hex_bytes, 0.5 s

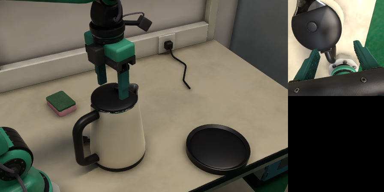R -70 404 569, 1 100 1, 69 0 -73, 66. Camera 671, 0 60 80, 100 0 0

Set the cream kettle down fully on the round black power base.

61D6D68C78027FB773666
